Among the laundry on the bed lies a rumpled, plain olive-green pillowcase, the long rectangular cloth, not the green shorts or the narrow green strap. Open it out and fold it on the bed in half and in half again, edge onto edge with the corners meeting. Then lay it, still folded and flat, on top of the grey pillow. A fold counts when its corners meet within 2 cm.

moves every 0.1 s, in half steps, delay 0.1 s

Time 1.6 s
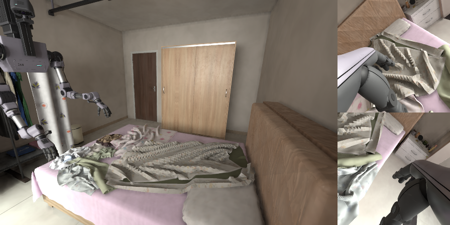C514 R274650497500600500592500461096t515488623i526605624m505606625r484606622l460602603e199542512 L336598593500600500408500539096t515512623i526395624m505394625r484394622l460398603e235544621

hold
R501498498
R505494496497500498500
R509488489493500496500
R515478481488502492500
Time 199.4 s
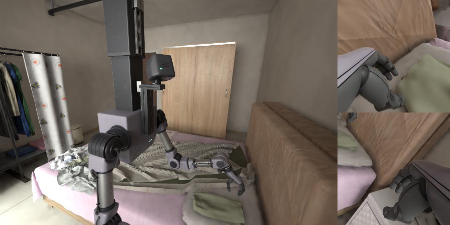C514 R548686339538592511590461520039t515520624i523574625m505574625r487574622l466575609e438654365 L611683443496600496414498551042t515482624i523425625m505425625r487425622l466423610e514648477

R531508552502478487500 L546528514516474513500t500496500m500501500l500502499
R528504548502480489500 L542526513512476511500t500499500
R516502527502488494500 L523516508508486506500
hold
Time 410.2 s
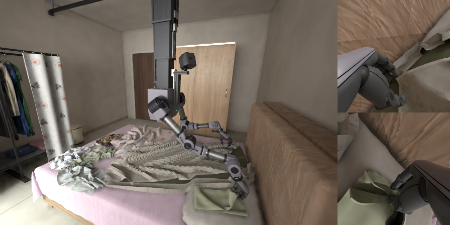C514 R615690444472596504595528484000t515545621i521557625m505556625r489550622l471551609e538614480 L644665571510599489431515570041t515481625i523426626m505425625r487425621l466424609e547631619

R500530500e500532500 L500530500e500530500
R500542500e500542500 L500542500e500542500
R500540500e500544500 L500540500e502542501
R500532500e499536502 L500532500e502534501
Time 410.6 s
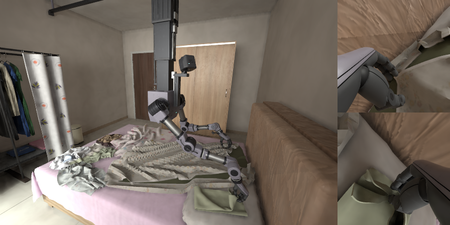C514 R615696444472596504595528484000t515545621i521557625m505556625r489550622l471551609e538619480 L644671571510599489431515570041t515481625i523426626m505425625r487425621l466424609e547636619

R500518500e499520502 L500516500e500518500
hold
hold
hold
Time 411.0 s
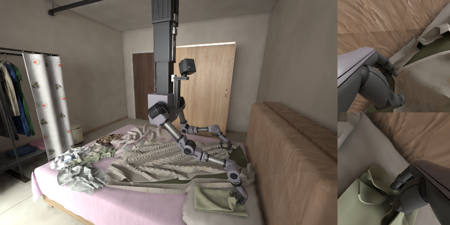C514 R615700444472596504595528484000t515545621i521557625m505556625r489550622l471551609e538624480 L644675571510599489431515570041t515481625i523426626m505425625r487425621l466424609e547641619

R500500500
hold
hold
hold
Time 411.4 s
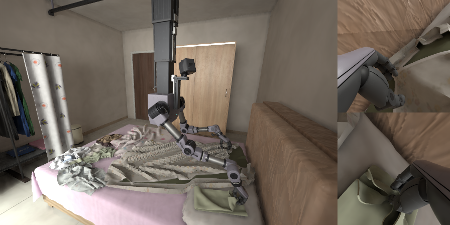C514 R616700444472596504595528484000t515545621i521557625m505556625r489550622l471551609e538624480 L644675571510599489431515570041t515481625i523426626m505425625r487425621l466424609e547641619

hold
hold
hold
R502504501
R502506501
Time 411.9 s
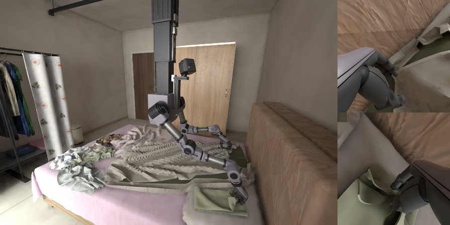C514 R616700444472596504595528484000t515545621i521557625m505556625r489550622l471551609e538624480 L644675571510599489431515570041t515481625i523426626m505425625r487425621l466424609e547641619

R502504501t503514493i499489495m500497497r499506501l499506501
Rt501492501i500504499m500509499r499514501l497513501
Rt500477503i501515500m500515500r498517500l497517500
Rt500474503i502516500m500515500r498518500l497516499
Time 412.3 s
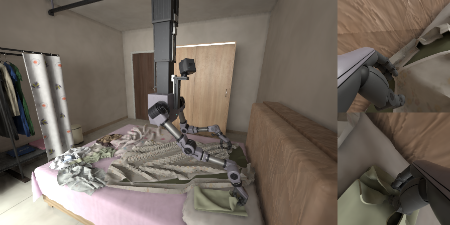C514 R616701445472596504595528484003t515542622i522559625m505561624r488560623l469561610e538623480 L644675571510599489431515570041t515481625i523426626m505425625r487425621l466424609e547641619

Rm500510501r499511499
Rt500493500i500504500m500504500l499505500
Rt500499500
R503498499501500498500l500501500
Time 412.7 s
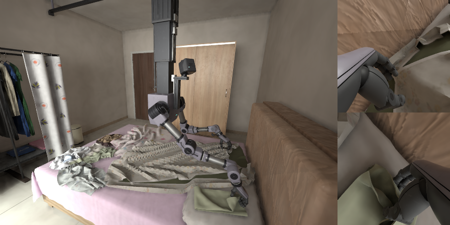C514 R616701445472596504595528484039t515520624i523574625m505574625r487574622l466574610e538623480 L644675571510599489431515570041t515481625i523426626m505425625r487425621l466424609e547641619

R511494498500500493500
R519488496498500489500
R524486496498500485500
R524484496497500482500
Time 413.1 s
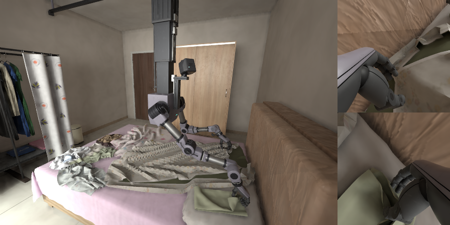C514 R619699444478597503596522484039t515520624i523574625m505574625r487574622l466574609e538623480 L644675571510599489431515570041t515481625i523426626m505425625r487425621l466424609e547641619

R518472497498500485500
R513458499499500487500
R507450500498500489500
R501446498498500489500
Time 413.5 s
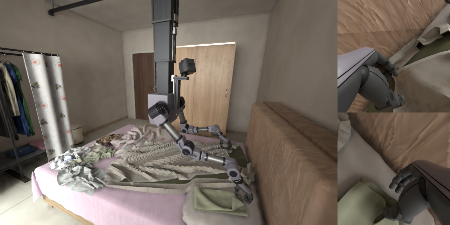C514 R623692443489599502598511484039t515520624i523574625m505574625r487574622l466574609e535626481 L644675571510599489431515570041t515481625i523426626m505425625r487425621l466424609e547641619

R485446490499498490500
R465450480499496490500 L500500500
R447458471500492493500
R438464468500490496500
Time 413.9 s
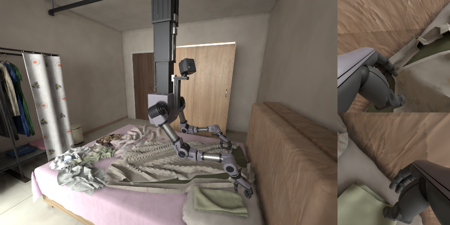C514 R619681441497600500599503486039t515520624i523574625m505574625r487574622l466574609e528632483 L644675571510599489431515571041t515481625i523426626m505425625r487425621l466424609e547641619

R434468465500490496500
R434468463500490496500
R432466462500490496500
R430462458500488496500
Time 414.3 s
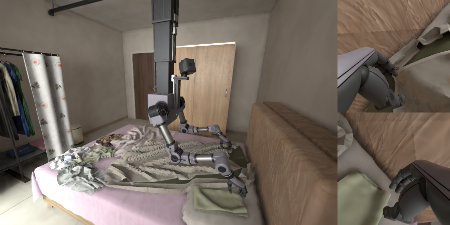C514 R605674433501600500600499494039t515520624i523574625m505574625r487574622l466574609e516638478 L644675571510599489431515570041t515481625i523426626m505425625r487425621l466424609e547641619

R430464458502490497500
R433468460502490497500
R443472466501490498500
R458478476501494498500
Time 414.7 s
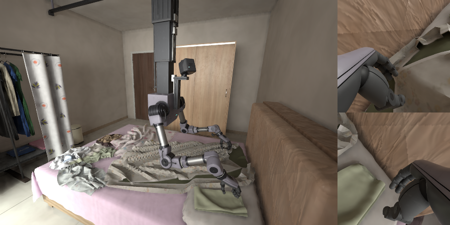C514 R590666425504600500600496501039t515520624i523574625m505574625r487574622l466574609e501640466 L644675571510599489431515570041t515481625i523426626m505425625r487425621l466424609e547641619

R477488488501498498500
hold
hold
hold
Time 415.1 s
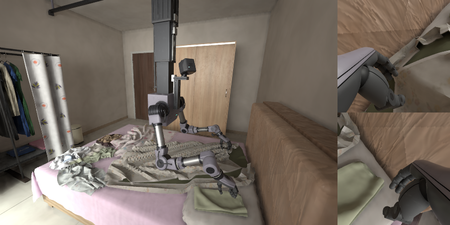C514 R586664423505600500600495503039t515520624i523574625m505574625r487574622l466574609e493639460 L644675571510599489431515570041t515481625i523426626m505425625r487425621l466424609e547641619

R501500498
hold
L499500490500506500500
L498498470498518499500
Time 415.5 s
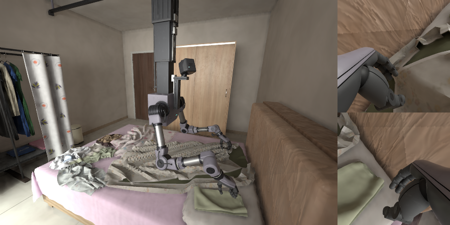C514 R586664423505600500600495503039t515520624i523574625m505574625r487574622l466574609e494639460 L644675571510599489431515571041t515481625i523426626m505425625r487425621l466424609e547641619

L495496452497526498500
L496494443495530497500
L494492442494532498500
L494492442496532500500
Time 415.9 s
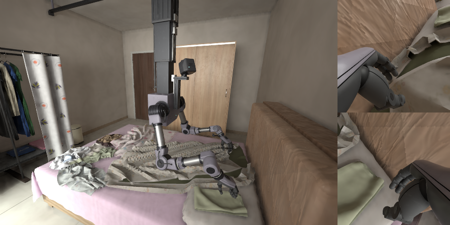C514 R586664422505600500600495503039t515520624i523574625m505574625r487574622l466574609e494639460 L643674560509598485447518583041t515481625i523426626m505425625r487425621l466424609e550641614

L496492443497532498500
L496492438495534497500
L495490440494532498500
L495490440496532500500
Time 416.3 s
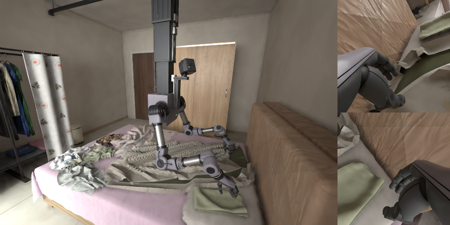C514 R586664423505600500600495503039t515520624i523574625m505574625r487574622l466574609e494639460 L642673547506598479469521592041t515481625i523426626m505425625r487425621l466424609e556641605

L495492447497530498500
L497492453497528498500
L497496467497520501500
L500498486
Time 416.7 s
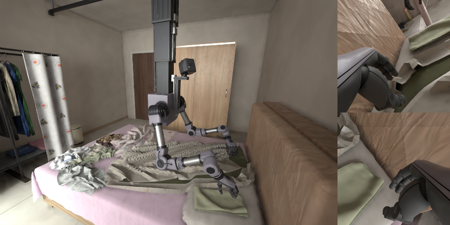C514 R586664422505600500600495503039t515520624i523574625m505574625r487574622l466574609e494639460 L641671536503597476489524596041t515481625i523426626m505425625r487425621l466424609e562639595

hold
L499500502500500500500
hold
R493494503t500496500i500504500m500504500r500504500l499504500 L494494506500494500500t500503500i500497500m500497500r500497500l499497500
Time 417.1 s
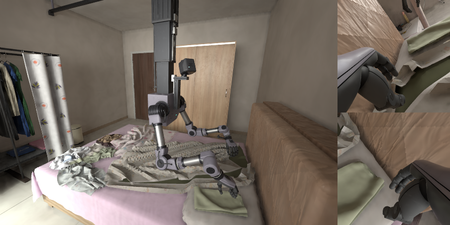C514 R586664423505600500600495503039t515520624i523574625m505574625r487574622l466574609e494639460 L641671535502597476491524597041t515481625i523426626m505425625r487425621l466424609e564638593

R479486508500502500500t500494500i501505500m500506500r499506500l499506500 L481484519502486501500t500505500i501494500m500495500r500495500l499495500
R464480515500506500500t500497500i500503500m500503500r500503500l499503500 L466474531504478500500t500502500i500498500m500498500r500498500l500498500
R456476517500506500500t500496500i500504500m500504500r500504500l499504500 L460470536506474502500t500504500i500496500m500497500r500496500l499497500
R456474517500506500500i500502500m500502500r500502500l500502500 L460466536506472502500t500502500i500499500m500499500r500498500l500499500
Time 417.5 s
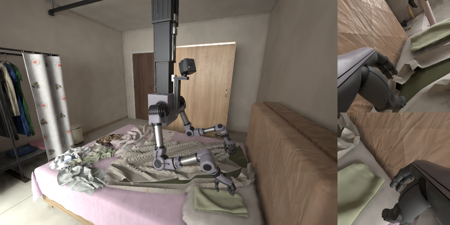C514 R581660425505600500600495500047t515516624i523578625m505578625r486578622l465579609e489640460 L636666540505597478480522595048t515485625i523422626m505421625r486421621l465421609e558641597

R460474518500508500500t500494500i500505500m500505500r500505500l499505500 L461466535505472503500t500505500i500495500m500495500r500495500l499496500
R460474518502508501500t500498500i500502500m500502500r500502500l500501500 L461466535505474503500t500501500i500499500m500498500r500499500l500499500
R458476518502506501500t500496500i500504500m500504500r500504500l499503500 L462466538506474502500t500504500i500496500m500496500r500496500l499497500
R459478517500506500500t500498500i500502500m500502500r500502500l500501500 L464468534506474502500t500502500i500498500m500498500r500498500
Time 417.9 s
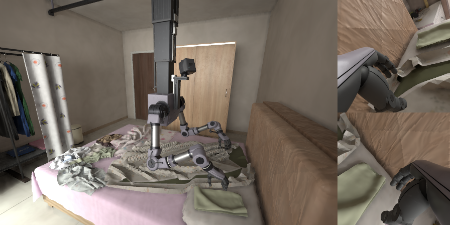C514 R572655429505600500600495495056t515511624i524582625m505582625r486582622l464583610e479640459 L628659548507598483460518590055t515488625i524418626m505418625r486418621l465418609e547644603

R465478514500506500500t500495500i500505500m500505500r500505500l499505500 L467474529505478503500t500505500i500495500m500495500r500495500l499495500
R477484509t500493500i501507500m500507500r499507500l499506499 L477480521503486502500t500507500i501493500m500493500r499493500l499496500
R491492504t500490500i501510500m500510500r499510500l498508498 L492490509502494501500t500510500i501490500m500490500r499491500l499495499
Rt500489500i501510500m500511500r499510500l498508497 Lt500511500i501490500m500490500r499490500l498492497
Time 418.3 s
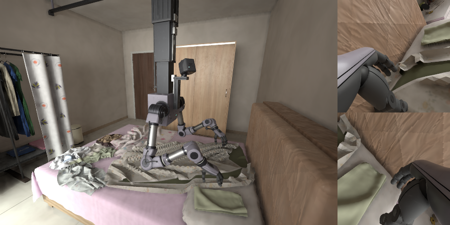C514 R565651431505600499600495492070t515505624i524589625m505589625r485589622l463590609e470638456 L622654554508599487447515584069t515495625i524411626m505411626r485411622l463412609e540645607

Rt500489500i501507501m500511500r499510500l498508497 L501500498500500500500t500511500i501490500m500489500r499491500l498490496
Rt501490499i501510499m500510500r499508500l498508496 Lt500510499i501493500m500489500r499492500l498490495
Rt501493499i501508499m500508500r499507500l499506497 Lt500508498i501493498m500491499r499493500l498493497
Rr500505500 Lr499494500
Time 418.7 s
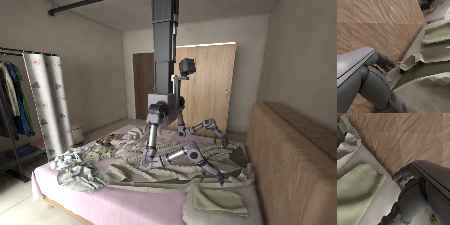C514 R565651431505600500600495492096t515490624i526604625m505605625r484603622l461600604e469638456 L622654554508599487447515584096t515510624i526398625m505395625r484398622l461401605e539645606

Lm500498500
Lr500498500
Rt500499500r500501500
hold
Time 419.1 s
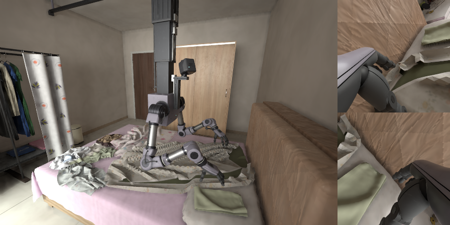C514 R565651431505600500600495492096t515488623i526604625m505606625r484606622l460602603e469638456 L622654554508599487447515584096t515512623i525399626m505393625r484394622l460398603e539645606

hold
hold
hold
hold
